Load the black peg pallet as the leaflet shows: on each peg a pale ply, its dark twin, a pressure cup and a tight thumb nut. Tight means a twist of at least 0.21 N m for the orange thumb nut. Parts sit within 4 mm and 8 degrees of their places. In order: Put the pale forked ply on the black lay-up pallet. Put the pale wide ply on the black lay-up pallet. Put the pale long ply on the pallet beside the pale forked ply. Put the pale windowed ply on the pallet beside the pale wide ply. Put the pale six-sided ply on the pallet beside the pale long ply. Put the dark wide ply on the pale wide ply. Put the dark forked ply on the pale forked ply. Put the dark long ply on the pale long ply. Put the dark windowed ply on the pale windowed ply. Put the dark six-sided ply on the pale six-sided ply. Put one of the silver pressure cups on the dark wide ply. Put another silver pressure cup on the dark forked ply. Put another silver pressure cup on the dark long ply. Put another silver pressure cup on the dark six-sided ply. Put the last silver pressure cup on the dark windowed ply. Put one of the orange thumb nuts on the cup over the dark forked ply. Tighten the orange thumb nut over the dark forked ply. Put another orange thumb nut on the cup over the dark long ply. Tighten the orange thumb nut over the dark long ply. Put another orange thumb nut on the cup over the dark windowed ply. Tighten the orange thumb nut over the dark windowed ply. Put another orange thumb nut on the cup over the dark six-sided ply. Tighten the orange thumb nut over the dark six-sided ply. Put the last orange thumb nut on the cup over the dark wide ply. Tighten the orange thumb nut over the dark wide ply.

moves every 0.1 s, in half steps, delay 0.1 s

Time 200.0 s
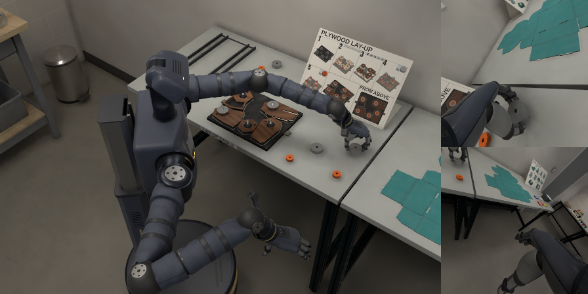C546 R534802425500600500600500507096t515488623i521606624m504606625r487607622l472604602e439768387 L621831558500600500400500500042t515484624i524426625m506427625r491460561l479461555e526774597

L478406509
L449420524r499499497l500499498
L420444539e464458600
L400470550e451466610
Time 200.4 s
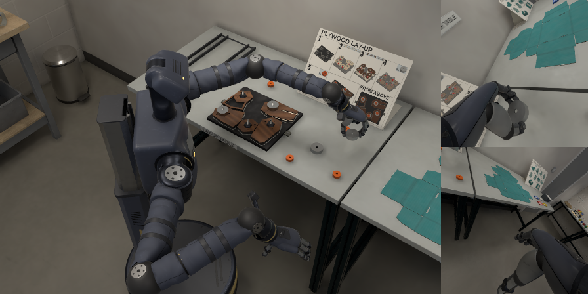C546 R534803425500600500600500507096t515488623i521606624m504606625r487607622l472604602e439768387 L610814562501600500400501500042t515484624i524426625m506427625r490459558l479460552e521764612

L390490553r500499499l500499499e441480609
L386500553e436488599
L388502551
L388502553r500499499
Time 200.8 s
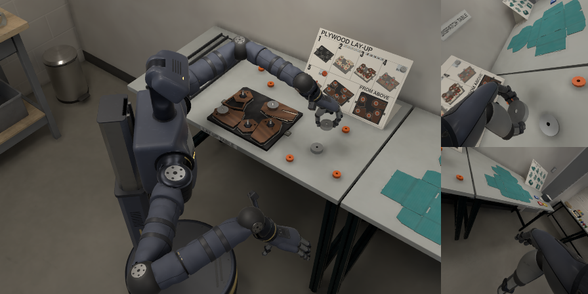C546 R534802425500600500600500507096t515488623i521606624m504606625r487607622l472604602e439768387 L589813572501600500400501500042t515484624i524426625m506427625r490459557l478459551e511761630

L386500553
L386502553
L388502553e409504566
L388500553e402504558
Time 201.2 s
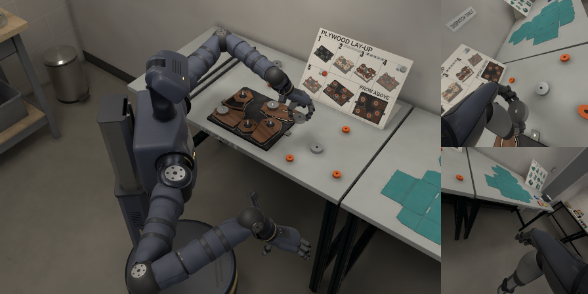C546 R534802425500600500600500507096t515488623i521606624m504606625r487607622l472604602e439768387 L561813585501600500400501500042t515484624i524426625m506427625r490458556l478459551e487762651

L392504549
L410522542
L435542531
L467548515
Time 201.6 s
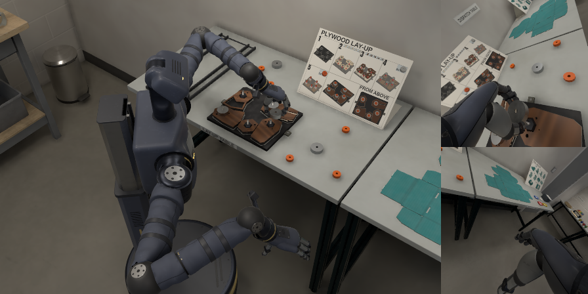C546 R534802425500600500600500507096t515488623i521606624m504606625r487607622l472604602e439769387 L541817594501600500400501500042t515484624i524426625m506427625r490458556l478459551e468767660

L490542504
L500524500
L500508500500500502500
hold
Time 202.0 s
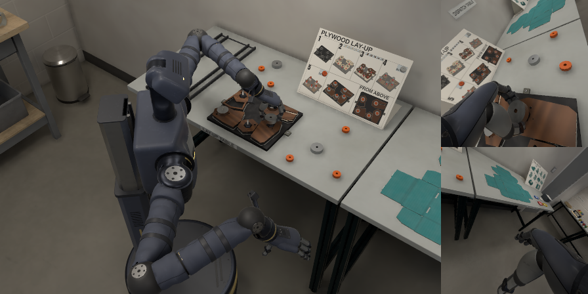C546 R534802425500600500600500507096t515488623i521606624m504606625r487607622l472604602e439769387 L540823594500600500400500500042t515484624i524426625m506427625r490458556l478459551e467769660

hold
L500506500
L500512502
L500514502
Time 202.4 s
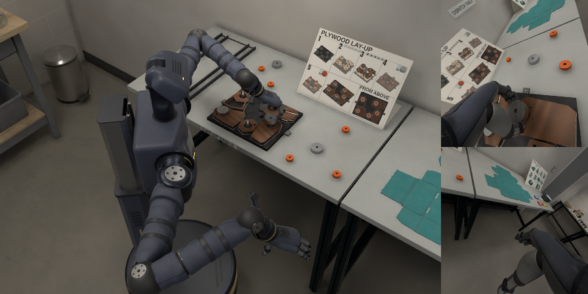C546 R534802425500600500600500507096t515488623i521606624m504606625r487607622l472604602e439769387 L540825594500600500400500500042t515484624i524426625m506427625r490458556l478459551e467769660

L500514500
L500508500
L500502500500500498500
hold
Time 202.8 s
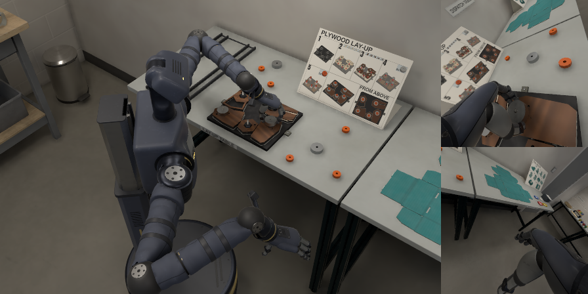C546 R534802425500600500600500507096t515488623i521606624m504606625r487607622l472604602e439769387 L540827594500600500400500500042t515484624i524426625m506427625r490458556l478459551e467770660

hold
L500512500
L500522500
L500516500
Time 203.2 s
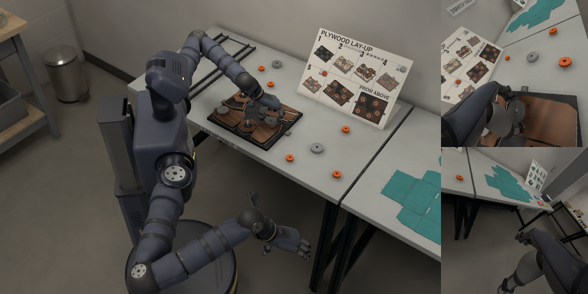C546 R534802425500600500600500507096t515488623i521606624m504606625r487607622l472604602e439769387 L540829594500600500400500500042t515484624i524426625m506427625r490458556l478459551e467771660

hold
hold
Lt501486498i499508499m500507498r500499500
Lt500495500i500503500m500502500r500499500
Lt500501500i500499500m500499500r500501500
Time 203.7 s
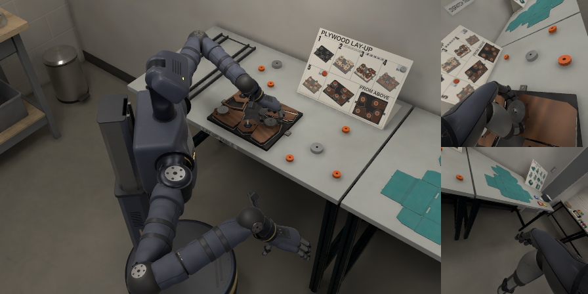C546 R534802425500600500600500507096t515488623i521606624m504606625r487607622l472604602e439769387 L540830594500600500400500500043t515484624i524426626m506427625r490457556l478459551e467771660

L500494500t500502500i500498500m500498500r500501500
L502472498t500503500i500497500m500497500
L508450494500504500500t500504500i500496500m500496500
L531442477500514500500t500507500i500491500m500490500r500500503l500500503e530470489
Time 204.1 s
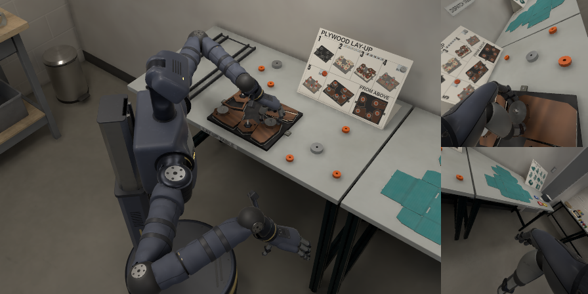C546 R534802425500600500600500507096t515488623i521606624m504606625r487607622l472604602e439769387 L540827594500600500400500500048t515487625i524424626m506424626r490458556l478459551e467770660

L558448457500526500500t500504500r500501504l500501503e559470477
L580470443500536500500r500501507l501502506e577474467
L589492432500542502500e588482456
L593498430500544500500r500501504l500500503
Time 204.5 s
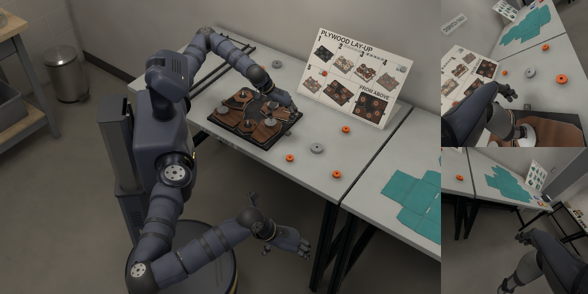C546 R534803425500600500600500507096t515488623i521606624m504606625r487607622l472604602e439768387 L554817584500600500403500522062t515492625i524415626m506415626r490459562l479460556e484764653

L593500430500544498500r500500502l500500502
L593502430500544498500r500500502
L589506434498542498500
L570528449498532498500l500500501
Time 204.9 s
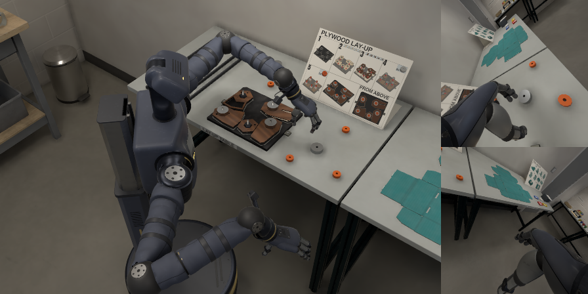C546 R534802425500600500600500507096t515488623i521606624m504606625r487607622l472604602e439768387 L572817571499600501414499550062t515492625i524415626m506415626r490460565l479461559e498764643

L547550466500520498500
L523554485500510498500
L506544498e504516496
L498524502
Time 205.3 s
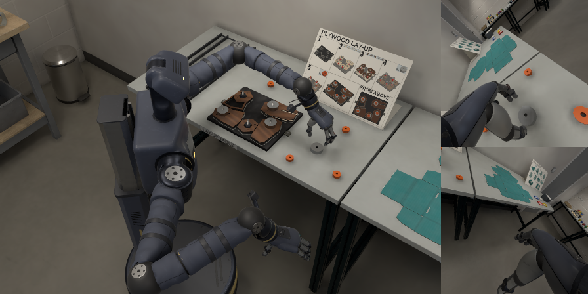C546 R534802425500600500600500507096t515488623i521606624m504606625r487607622l472604602e439768387 L584826562500600500424500565062t515492625i524415626m506415626r490460566l478461560e509770633

hold
hold
hold
L500518500
